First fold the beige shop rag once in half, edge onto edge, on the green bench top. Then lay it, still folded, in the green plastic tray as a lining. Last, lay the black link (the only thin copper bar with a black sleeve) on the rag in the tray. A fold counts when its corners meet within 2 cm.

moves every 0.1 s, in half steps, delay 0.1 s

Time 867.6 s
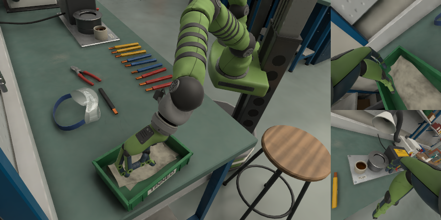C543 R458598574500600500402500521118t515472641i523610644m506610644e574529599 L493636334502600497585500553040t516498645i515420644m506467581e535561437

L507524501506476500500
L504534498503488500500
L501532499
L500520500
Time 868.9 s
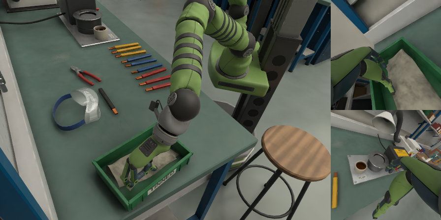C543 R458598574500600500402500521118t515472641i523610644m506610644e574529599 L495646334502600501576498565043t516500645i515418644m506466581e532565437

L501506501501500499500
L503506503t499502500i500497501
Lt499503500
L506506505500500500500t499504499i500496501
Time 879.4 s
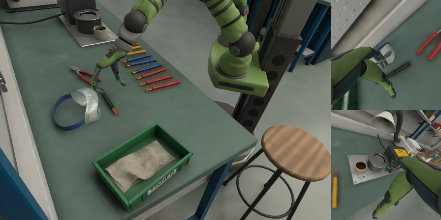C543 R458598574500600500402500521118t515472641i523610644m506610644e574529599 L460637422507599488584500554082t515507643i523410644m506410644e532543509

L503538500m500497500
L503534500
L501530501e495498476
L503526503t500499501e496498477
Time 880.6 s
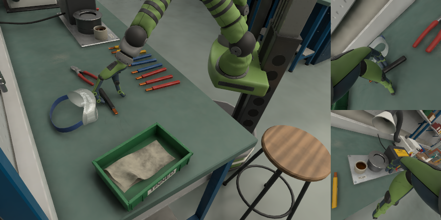C543 R458598574500600500402500521118t515472641i523610644m506610644e574529599 L460648422507599488585500553072t515500646i522413644m506412643e530543503

Lt500492501i500509500m500506500
Lt500491501i500508500m500506500
L503500503503500497500t500491501i500507500m500506500
Lt500492501i500508500m500506500
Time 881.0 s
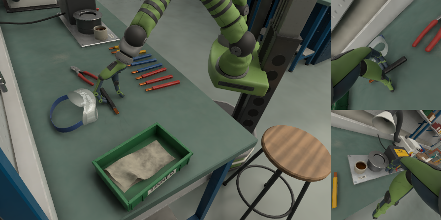C543 R458598574500600500402500521118t515472641i523610644m506610644e574529599 L460648422508599489585499553057t515492647i522421643m506419643e530544504

Lt500492501i500507500m500506500
L504502501500500497500t501492501i500507500m500506500
L504502501501500496500t501492500i500507499m500505499
Lt501492500i500506499m500505499
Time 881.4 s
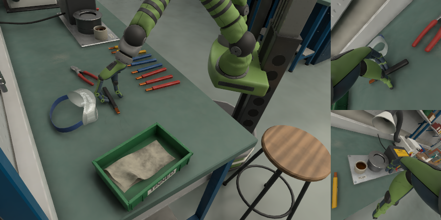C543 R458598574500600500402500521118t515472641i523610644m506610644e574529599 L460648422510599490584497553042t515485647i522429643m506427643e529545504

L501500501503500497500t500492500i500505499m500504500
Lt500492500i500505500m500505500
L501500501503500497500t500492500i500505500m500505500
Lt501492500i500505500m500505500
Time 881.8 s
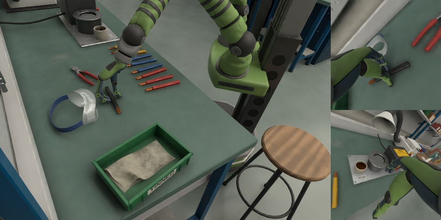C543 R458598574500600500402500521118t515472641i523610644m506610644e574529599 L460648423512599491584495553030t515479647i522436642m506433642e528546505

L503500500501500496500t501492500i500505500m500505500
Lt501492500i500505500m500505500
L503500500501500496500t501492500i500505500m500505500
Lt501492500i500505500m500505500
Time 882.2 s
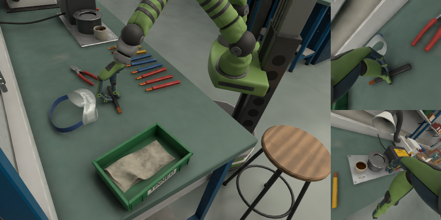C543 R458598574500600500402500521118t515472641i523610644m506610644e574529599 L460648423514599492584493553018t515473647i522441642m506439643e526548506

L503500500503500497500t500491499i500506499
Lm500505499
L503500503t501490500i499506499
Lt501489500i499506499m500506499
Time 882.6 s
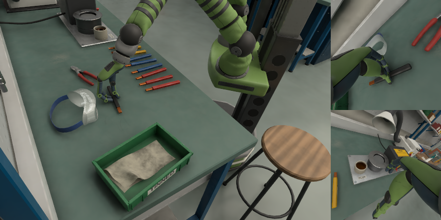C543 R458598574500600500402500521118t515472641i523610644m506610644e574529599 L460648422515599493584491553016t515472647i523443643m506440643e526548506

hold
hold
hold
hold
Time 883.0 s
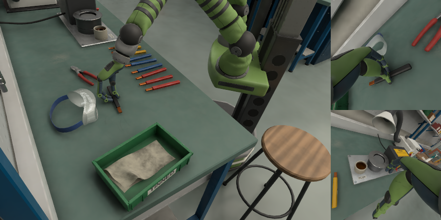C543 R458598574500600500402500521118t515472641i523610644m506610644e574529599 L460648422515599493584491553015t515472647i523443643m506441644e526548506

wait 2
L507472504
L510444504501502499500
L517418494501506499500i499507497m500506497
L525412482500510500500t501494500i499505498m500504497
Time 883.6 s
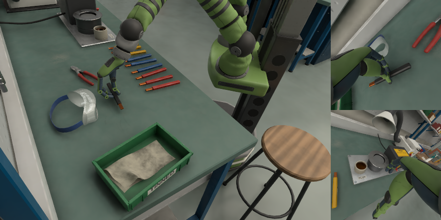C543 R458598574500600500402500521118t515472641i523610644m506610644e574529599 L461642423515599494585490552015t515472647i523443644m506441645e527547507

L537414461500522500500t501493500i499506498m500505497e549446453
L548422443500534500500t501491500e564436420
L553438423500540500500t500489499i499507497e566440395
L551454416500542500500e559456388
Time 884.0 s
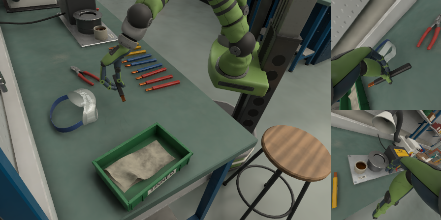C543 R458598574500600500402500521118t515472641i523610644m506610644e574529599 L468627414514599491592490538015t516472647i523443644m506442644e536538500

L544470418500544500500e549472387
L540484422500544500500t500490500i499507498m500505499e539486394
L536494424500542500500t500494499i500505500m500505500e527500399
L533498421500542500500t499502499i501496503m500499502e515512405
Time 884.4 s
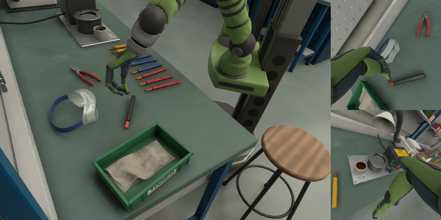C543 R458598574500600500402500521118t515472641i523610644m506610644e574529599 L476622398511599487599490510000t515462646i522449641m506447642e546531479

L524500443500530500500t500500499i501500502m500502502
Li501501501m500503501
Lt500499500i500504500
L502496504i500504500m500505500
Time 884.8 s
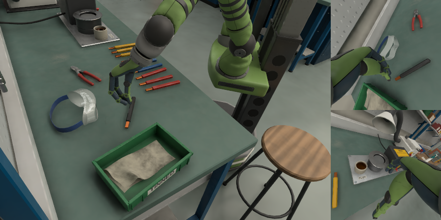C543 R458598574500600500402500521118t515472641i523610644m506610644e574529599 L479623389510598486599489493000t515463645i523449644m506450644e548533466

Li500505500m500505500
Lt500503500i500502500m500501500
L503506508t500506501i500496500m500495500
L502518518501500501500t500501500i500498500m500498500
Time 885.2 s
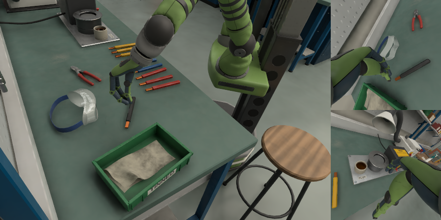C543 R458598574500600500402500521118t515472641i523610644m506610644e574529599 L479623389510598486599489494000t515465646i523452644m506453644e548533466

L501528528503500503500t500505501i500496500m500495500
L501532531503498503500t500502500m500498500
L501534531503498503500t500507501i500494500m500494500
L501534531t500503500i500496500m500496500
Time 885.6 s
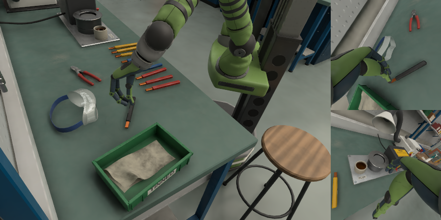C543 R458598574500600500402500521118t515472641i523610644m506610644e574529599 L479629394508599487599491494006t515469646i523448644m506448644e549532467

L501532531504500501500t500506500i500495500m500495500
L501532531i500496500m500496500
L501532531503498503500t500506500i500495500m500495500
L502530530503498503500t500509500i500492500m500492500
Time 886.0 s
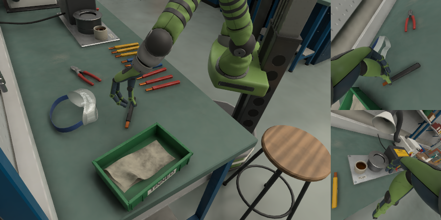C543 R458598574500600500402500521118t515472641i523610644m506610644e574529599 L479635399508599489599492494018t515475646i523442644m506442644e549532467

L502522524
hold
hold
hold
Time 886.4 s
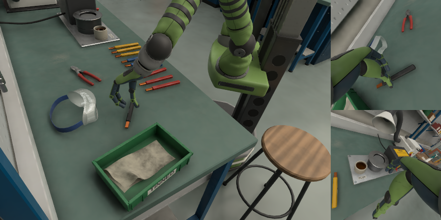C543 R458598574500600500402500521118t515472641i523610644m506610644e574529599 L479639403507599491600493495033t515483647i523435644m506435644e549532468

L503500503
L502514504501500499500
L500528506500500497500
L497532506498500496500
L500528506
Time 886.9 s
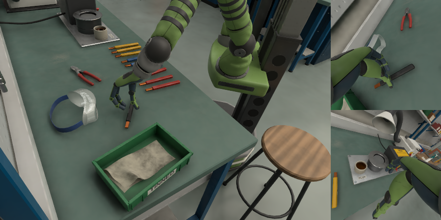C543 R458598574500600500402500521118t515472641i523610644m506610644e574529599 L478643404508599491599491495033t515483647i523435644m506435644e547533467

L503522503
L503520503
L501514501
hold
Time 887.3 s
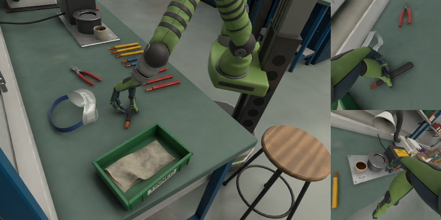C543 R458598574500600500402500521118t515472641i523610644m506610644e574529599 L478648404509599490599490495033t515483647i523435643m506435644e544535467

hold
Lt500497500i500501501m500503500
Li500500501m500501499
Lt500491501i499504499m500503499
Lt501485500i499509497m500505498
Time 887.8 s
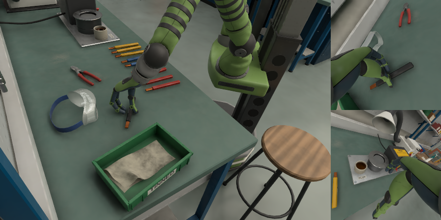C543 R458598574500600500402500521118t515472641i523610644m506610644e574529599 L478648404509599490599491495029t515481647i523437643m506437644e544535467

Lt501487500i499508498
Lm500504500
Lt500491500i500506499m500504500
Lt500490500i500507499m500505500
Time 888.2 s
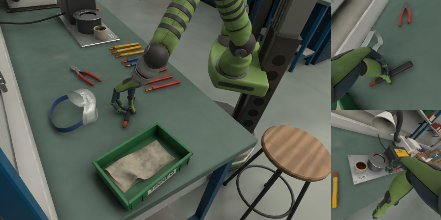C543 R458598574500600500402500521118t515472641i523610644m506610644e574529599 L478648404509599490599490495017t515473647i522442642m506440642e544535467

Lt501488500i499508499m500505499
Lt501487499i499509497m500506498
Lt501485499i499510497m500506498
L504500501t501484499m500507498
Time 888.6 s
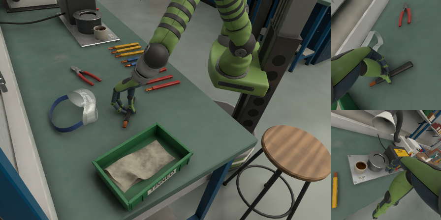C543 R458598574500600500402500521118t515472641i523610644m506610644e574529599 L478648404509599490599491495015t515472647i523443643m506442643e544535467

hold
hold
Lt502483499i498510496m499507497
hold
hold
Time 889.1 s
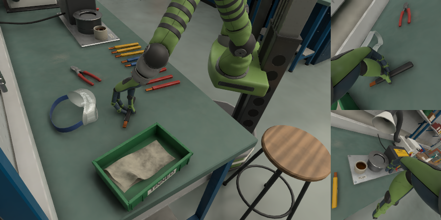C543 R458598574500600500402500521118t515472641i523610644m506610644e574529599 L478648404509599490599491495014t515472647i523443643m506442644e544535467

L504474501
L503448500
L504430490500504500500
L509428476500510500500
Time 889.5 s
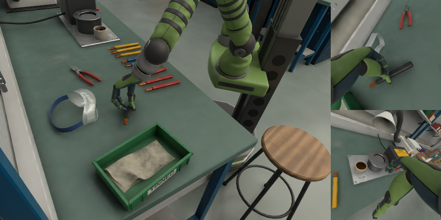C543 R458598574500600500402500521118t515472641i523610644m506610644e574529599 L478643404509599490599491495014t515472647i523443643m506442644e546534468

L517436450500522500500
L525444430500532500500
L528460414501538499500
L530470407501540499500
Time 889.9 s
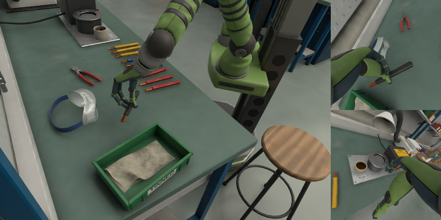C543 R458598574500600500402500521118t515472641i523610644m506610644e574529599 L481632393507599489597490479014t515472647i523443643m506442644e548534464

L530484404500538500500
L531492403500536500500
L532496404500536500500
L532498404501536501500
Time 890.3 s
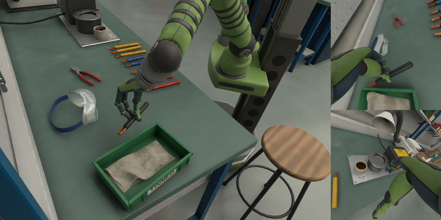C543 R458598574500600500402500521118t515472641i523610644m506610644e574529599 L486629375505599488589490455014t515472647i523443643m506442644e543543451

L531498403500536503500
L531502406499534501500
L527508419500530500500
L523514434500522500500
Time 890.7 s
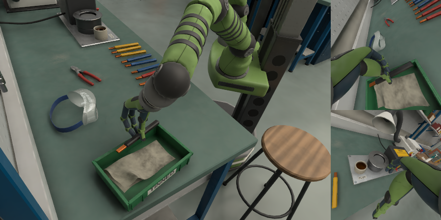C543 R458598574500600500402500521118t515472641i523610644m506610644e574529599 L491629356502599487576490436014t515472647i523443643m506442644e541559433

L518520446500516500500
L516522457499512501500
L511516474
L505506491
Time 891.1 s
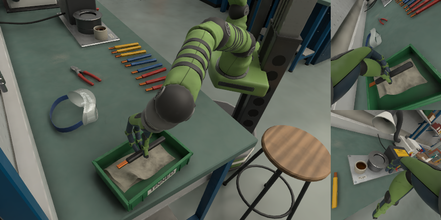C543 R458598574500600500402500521118t515472641i523610644m506610644e574529599 L494634346501599487569490428014t515472647i523443643m506442644e544575420

Li498511496m500507496
hold
hold
L503514503
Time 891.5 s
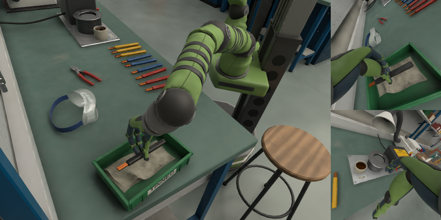C543 R458598574500600500402500521118t515472641i523610644m506610644e574529599 L494634345500599487569490428014t515472647i523443643m506443643e544576418

L503530503
L502536504
L503530503
L503522503
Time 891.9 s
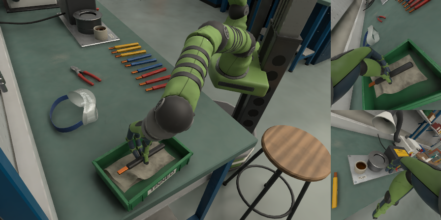C543 R458598574500600500402500521118t515472641i523610644m506610644e574529599 L494640345500599487569490428014t515472647i523443643m506443643e543577419

L503518503
L501516501
L501514501
L501508501
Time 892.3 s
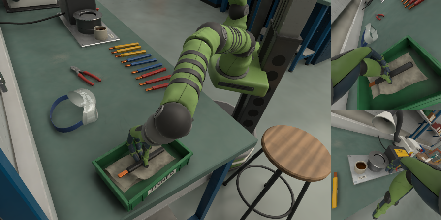C543 R458598574500600500402500521118t515472641i523610644m506610644e574529599 L494644345500599487569490428014t515472647i523443643m506443643e542578419

hold
hold
L503498503
hold
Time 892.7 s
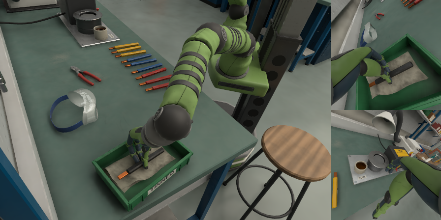C543 R458598574500600500402500521118t515472641i523610644m506610644e574529599 L494645345500599487569490428014t515472647i523443643m506443643e542579419

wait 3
Lt501491500i499506498m500504499
Lt499500500i500501500m500501500
Lt500501500i500499500m500499500
Lt500502500i500498500m500498499
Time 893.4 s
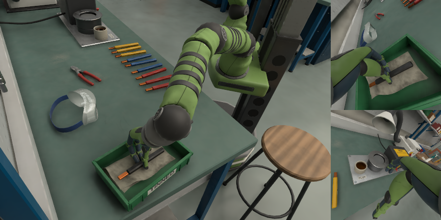C543 R458598574500600500402500521118t515472641i523610644m506610644e574529599 L494646345500599487569490428015t515473647i523443644m506442644e542579419

Lt500502500i500498499m500498499
Lt500503500i500497500m500497500
Lt500503500
Lt500504500
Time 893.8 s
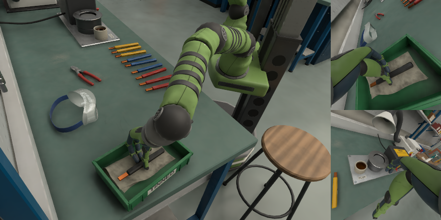C543 R458598574500600500402500521118t515472641i523610644m506610644e574529599 L494645345500599487569490428020t515475647i523440643m506440643e542579419

L501482501
L501456501t500503500i500499500
L503432503
L507420507
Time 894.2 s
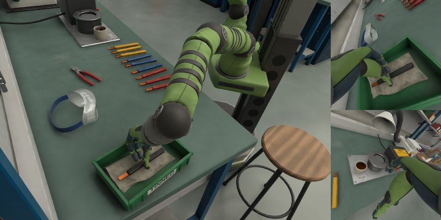C543 R458598574500600500402500521118t515472641i523610644m506610644e574529599 L494643345500599487569490428025t515479647i523439644m506438643e542578419

L513416518500496500500
L525414535500490500500
L533412550500486500500
L539414561500484500500
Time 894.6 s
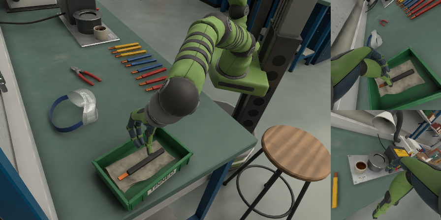C543 R458598574500600500402500521118t515472641i523610644m506610644e574529599 L496627348501599487570490430027t515480647i523438644m506438643e544569422

L533426564500482500500t500504499i500496500m500496500
L524442559500482500500
L514458555501482499500t500506499i500494500m500494500
L510468553501484499500t500506500i500495500m500495500e533440550
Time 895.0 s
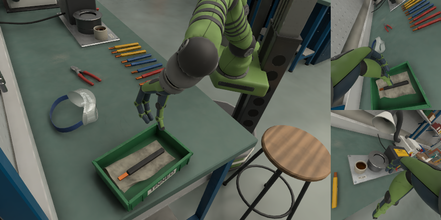C543 R458598574500600500402500521118t515472641i523610644m506610644e574529599 L502614359502599486578490438031t515482647i523435644m506435643e548549437

L510470556501482499500t500506500
L510470559500482500500t500507499i500495500m500495500
L510470556500484500500
L509472552500486500500t500507499i500494500m500494500
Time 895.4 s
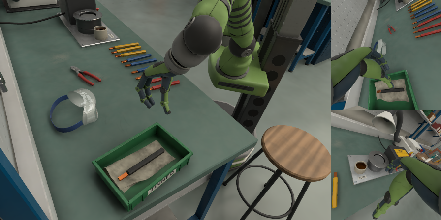C543 R458598574500600500402500521118t515472641i523610644m506610644e574529599 L504608369504599487585490448043t515488646i523430644m506430643e556537447

L507478539500488500500
hold
hold
hold
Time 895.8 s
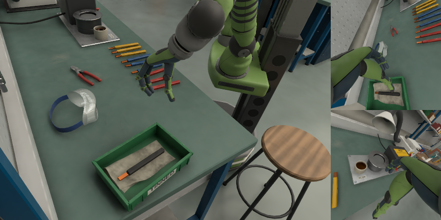C543 R458598574500600500402500521118t515472641i523610644m506610644e574529599 L505604377505599487589490455055t515494646i523424644m506424643e564530452

hold
L503496503
hold
hold
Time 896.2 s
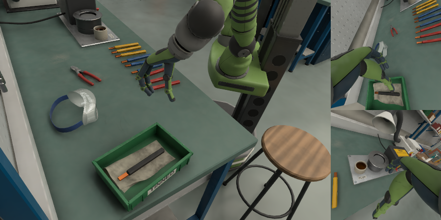C543 R458598574500600500402500521118t515472641i523610644m506610644e574529599 L505604377505599488589490455055t515494646i523424644m506424644e564530452

hold
hold
hold
hold
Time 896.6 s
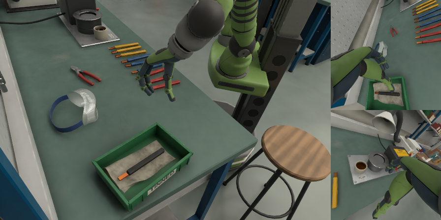C543 R458598574500600500402500521118t515472641i523610644m506610644e574529599 L505604377505599488589490455055t515494646i523424644m506424644e564530452

hold
hold
hold
hold
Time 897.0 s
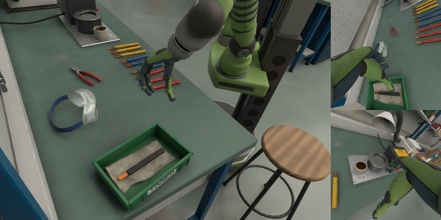C543 R458598574500600500402500521118t515472641i523610644m506610644e574529599 L505604377505599488589490455055t515494646i523424644m506424644e564530452

done
